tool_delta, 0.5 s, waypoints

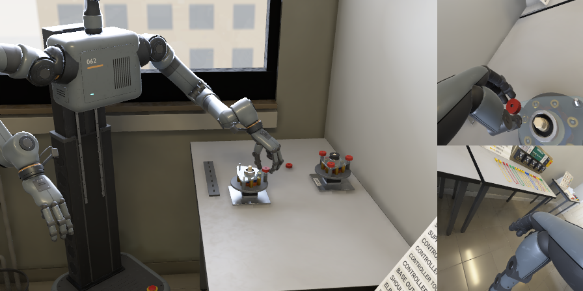R -431 724 1123, 0 100 0, 71 0 -71, 96, tips 17 -13 122, 29 106 123, 6 107 125, -18 107 121. L 180 769 1572, -1 100 1, -89 -1 45, 32, tips 17 -23 123, 26 -71 125, 6 -71 124, -13 -40 67. Base. Camera 883, 1 40 92, 100 -1 0

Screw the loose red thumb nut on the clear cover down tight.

R500500501501500500500t500500500 L501499499502500414494t500500501i500505500m500505500r500500501 B500500501
